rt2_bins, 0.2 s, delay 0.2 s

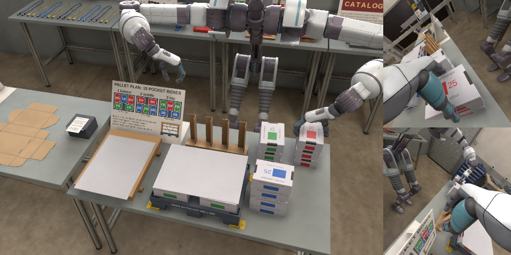R 474 -342 1087, 1 0 -100, -14 99 0, 31, tips 21 32 153, 30 83 155, 6 84 154. L 499 350 884, 0 0 -100, -6 100 0, 114, tips 21 13 152, 30 -121 154, 6 -121 154. Base. Camera 1796 176 2035, -70 -23 -67, -27 96 -5

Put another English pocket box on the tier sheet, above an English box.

0 128 128 128 128 128 128 190 128 128 128 128 128 128 128 128 128 128 128 128 128 128 128 55 129 113 128 127 138 127 128 134 127 128 128 128
